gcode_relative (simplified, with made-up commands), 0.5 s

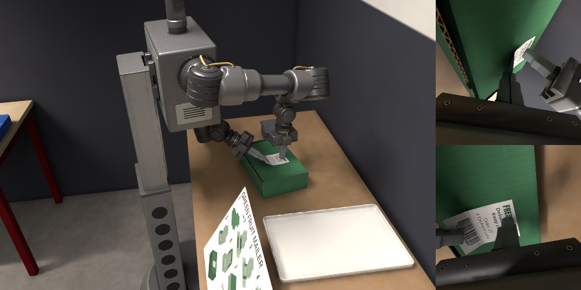R 430 -19 879, 0 0 -100, 100 3 0, 0. L 340 -16 892, 72 -48 -50, 58 2 81, 0. Base. Camera -151 -1258 1835, 20 81 -55, 96 -27 -5

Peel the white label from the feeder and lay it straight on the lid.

T1 G91 G1 X-1.0 Y-0.3 Z0.7
T2 G91 G1 X-1.0 Y0.6 Z0.9 A-0.3 B0.3 C0.0 S10.2
